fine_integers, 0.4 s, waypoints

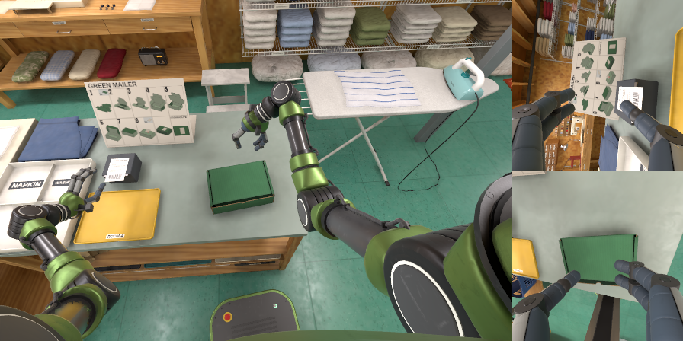R 639 -93 246, 0 24 -97, 2 -97 -24, 47, tips 0 -33 146, 12 31 146, -12 31 146. L 644 465 184, 88 -45 -16, -17 2 -98, 63, tips 0 41 146, 12 -39 146, -12 -39 146. Base. Camera 102 -12 937, 52 -11 -85, -20 -98 0
63859,-9309,24649,-29023,-277,22,4725,0,-3298,14560,1151,3140,14622,-1152,3134,14650,64395,46515,18414,-10996,16770,-14821,6324,0,4096,14560,1151,-3940,14641,-1152,-3937,14647,0,0,0

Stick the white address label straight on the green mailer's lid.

63882,-9364,15990,-29026,-276,23,4691,0,-3291,14563,1152,3158,14622,-1151,3117,14651,64414,46480,9731,-11003,16769,-14825,6348,0,4069,14559,1152,-3947,14644,-1151,-3921,14650,-8,10,0
